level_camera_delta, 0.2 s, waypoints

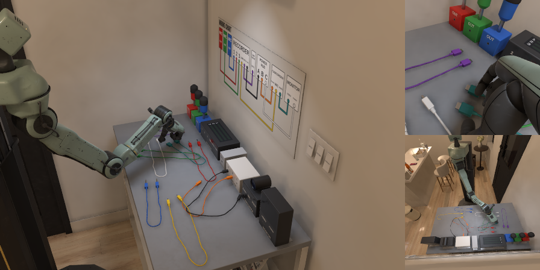R -193 1049 1682, -32 93 16, 71 12 69, 30, tips 21 22 130, 22 90 131, 8 53 89, -13 48 79. Base. Camera 1894, -1 52 85, 100 1 0

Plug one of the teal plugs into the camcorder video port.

R500507503503500497490t501508499i501492499m500500500r500500500 B500500500
